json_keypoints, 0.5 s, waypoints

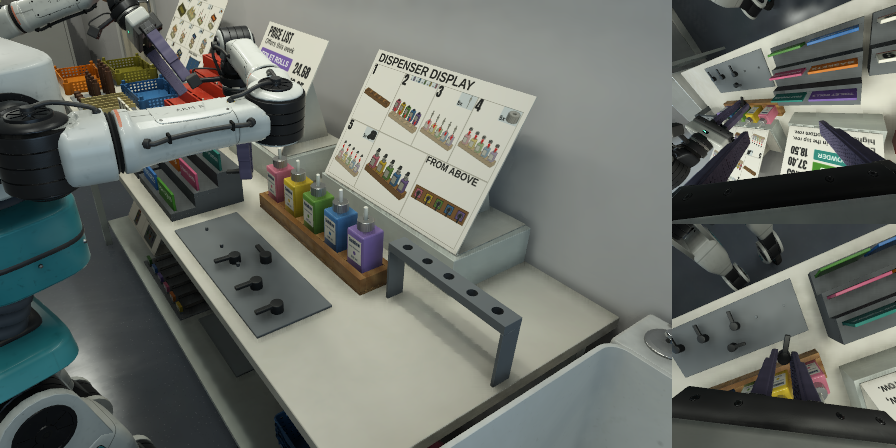R 493 -81 961, -1 0 -100, 73 69 -1, 23. L 540 174 1090, 21 -60 -77, 41 77 -48, 128. Base. Camera -177 -895 1445, 66 55 -51, 64 -77 0
{"right": {"points": [494.3, -81.0, 1080.9, 477.6, -96.0, 961.1, 509.0, -66.4, 960.8]}, "left": {"points": [514.1, 245.1, 1183.1, 570.3, 230.9, 1054.6, 509.1, 116.5, 1125.7]}, "base": [0.0, 0.0, 0.000]}

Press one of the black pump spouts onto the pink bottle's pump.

{"right": {"points": [557.2, -68.9, 1128.1, 553.0, -78.2, 1008.1, 561.7, -60.1, 1008.1]}, "left": {"points": [514.2, 245.2, 1183.1, 570.3, 230.8, 1054.6, 509.0, 116.5, 1125.8]}, "base": [-0.1, 0.1, 0.000]}
